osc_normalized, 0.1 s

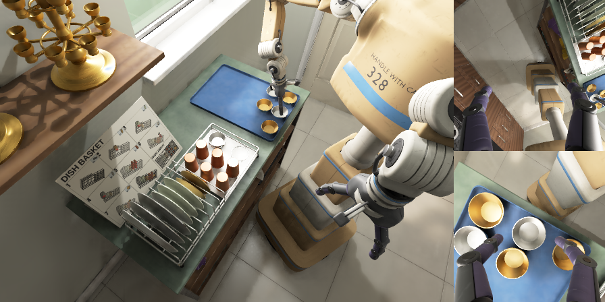R 70 -400 927, -19 14 -97, 59 81 0, 90, tips 0 -54 146, 0 53 147. L 440 172 1338, 0 0 -100, 0 -100 0, 126, tips 0 75 146, 0 -74 147. Base. Camera 728 179 1848, -28 -45 -85, -86 52 1

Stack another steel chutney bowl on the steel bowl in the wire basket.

[0.000, 0.000, 0.000, 0.001, 0.004, -0.002, -0.44, 0.000, 0.000, 0.000, 0.000, 0.000, 0.000, 0.002, 0.001, -0.001, 0.000, 0.000, 0.000, -1.00, 0.000, 0.000, 0.000, 0.000, 0.000, 0.000, 0.000, 0.000, 0.000]
